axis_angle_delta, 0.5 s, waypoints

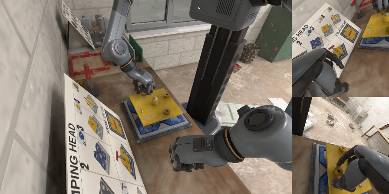R 540 -9 866, 1 0 -100, -58 81 0, 19, tips 17 22 124, 26 70 125, 6 44 75, -13 40 66. L 687 326 915, 0 0 -100, -57 82 0, 24, tips 17 -19 124, 26 -74 125, 6 -44 75, -13 -41 66. Camera 906 402 1324, -51 -55 -66, -75 66 2

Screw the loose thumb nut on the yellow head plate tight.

right position: -0.4 0.2 0.0; rotation: 0.00 0.00 1.00 60.7; gripper: 1.8; thumb: -0.1 0.0 0.0; index: 0.0 0.0 0.0; middle: 0.0 0.0 0.0; ring: 0.0 0.0 0.0
left position: 0.0 0.0 0.0; rotation: 0.35 -0.43 -0.83 0.4; gripper: 2.4; thumb: 0.0 0.0 0.0; index: 0.0 0.0 0.0; middle: 0.0 0.0 0.0; ring: 0.0 0.0 0.0
